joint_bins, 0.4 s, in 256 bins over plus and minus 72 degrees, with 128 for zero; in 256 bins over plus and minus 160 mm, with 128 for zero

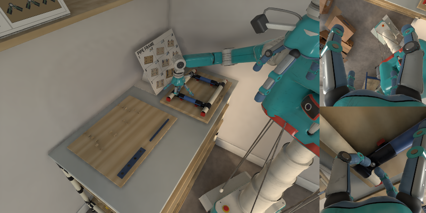R joints -14 55 18 90 60 -94 -54, 253 -627 850, -3 6 -100, 77 64 1, 15, tips 0 -15 111, 93 0 111, 0 14 111, -92 0 112. L joints 132 19 -76 41 -57 115 -31, 417 -18 1390, 0 0 -100, 0 -100 0, 126, tips 0 73 123, 73 0 123, 0 -73 123, -73 0 123. Torso joints 523. Base. Camera 770 129 1616, -33 -64 -70, -89 45 0

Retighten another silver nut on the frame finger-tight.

112 133 142 140 134 128 118 32 128 128 128 129 128 127 128 128 128 128 128 128 128 128 128 128 128 128 128 255 128 128 128 128 128 128 128 128 128 128 128 128 128 128 128 128
